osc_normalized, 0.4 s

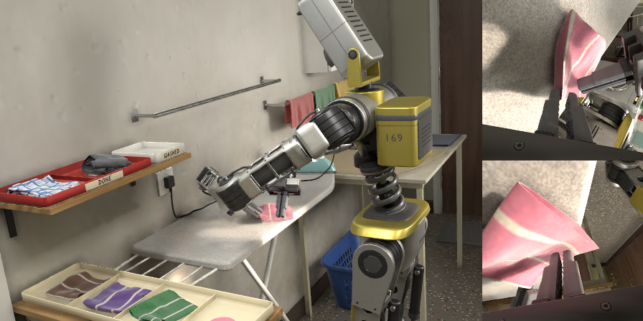R 362 -21 898, -13 63 -76, -98 -21 0, 4. L 415 40 918, -43 -57 -70, -55 -44 71, 10. Base. Camera -522 1469 1513, 55 -80 -24, -83 -54 -10

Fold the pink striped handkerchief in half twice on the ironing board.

[0.000, 0.000, 0.000, 0.000, 0.000, 0.000, 0.87, 0.020, 0.014, 0.008, 0.000, 0.000, 0.000, 0.60, 0.000, 0.000, 0.000]
